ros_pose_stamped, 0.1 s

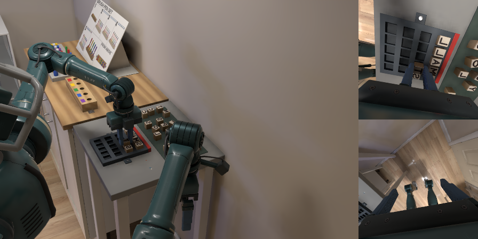R 478 -64 169, 0 0 -100, 0 -100 0, 110. L 348 376 41, 0 0 -100, 93 36 0, 23. Base. Camera 359 -667 837, 14 82 -56, 99 -14 3
right_pose: {position: {x: 0.4780, y: -0.0644, z: 0.1690}, orientation: {x: 1.000, y: 0.000, z: 0.000, w: 0.000}}
right_gripper: {position: 0.1100}
left_pose: {position: {x: 0.3479, y: 0.3757, z: 0.0414}, orientation: {x: -0.567, y: -0.824, z: -0.001, w: 0.001}}
left_gripper: {position: 0.0229}
base: {forward: 0.0000, left: 0.0000, turn_left: 0.000}

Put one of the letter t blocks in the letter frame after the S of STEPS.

right_pose: {position: {x: 0.4780, y: -0.0645, z: 0.1689}, orientation: {x: 1.000, y: 0.000, z: 0.000, w: 0.000}}
left_pose: {position: {x: 0.3479, y: 0.3757, z: 0.0334}, orientation: {x: -0.567, y: -0.824, z: -0.001, w: 0.001}}
left_gripper: {position: 0.0139}
base: {forward: -0.0001, left: 0.0000, turn_left: 0.000}
